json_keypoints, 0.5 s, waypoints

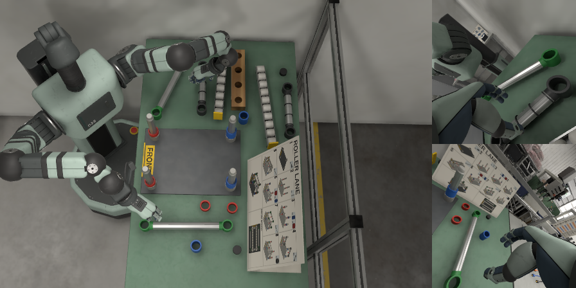R 541 -103 242, 0 0 -100, 97 26 0, 54, tips 13 6 105, 20 73 106, 5 72 106, -9 34 55. L 241 408 88, -1 1 -100, 64 77 0, 54, tips 13 -6 105, 20 -73 106, 5 -72 105, -9 -34 56. Base. Camera 914 -200 1656, -26 27 -93, 69 72 2
{"right": {"points": [540.5, -103.6, 362.4, 504.8, -112.7, 242.3, 576.5, -93.7, 242.5], "thumb": [12.9, 5.6, 104.8], "index": [19.6, 72.6, 105.6], "middle": [5.1, 72.1, 105.7], "ring": [-8.6, 34.1, 55.2]}, "left": {"points": [241.9, 407.2, 207.7, 264.6, 436.6, 87.8, 216.9, 380.0, 87.7], "thumb": [12.5, -5.8, 105.0], "index": [20.5, -72.6, 105.6], "middle": [5.3, -72.2, 105.3], "ring": [-8.6, -33.8, 55.7]}, "base": [0.0, 0.0, 0.000]}

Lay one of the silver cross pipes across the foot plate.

{"right": {"points": [540.1, -103.5, 362.6, 504.4, -112.5, 242.5, 576.1, -93.5, 242.7], "thumb": [13.0, 5.7, 104.9], "index": [19.5, 72.8, 105.6], "middle": [5.1, 72.3, 105.7], "ring": [-8.5, 33.8, 54.5]}, "left": {"points": [239.5, 409.1, 190.8, 265.1, 435.6, 70.7, 213.1, 383.0, 70.8], "thumb": [12.6, -5.8, 105.0], "index": [20.4, -72.8, 105.6], "middle": [5.3, -73.0, 105.3], "ring": [-8.6, -34.0, 55.2]}, "base": [0.0, -0.1, 0.000]}
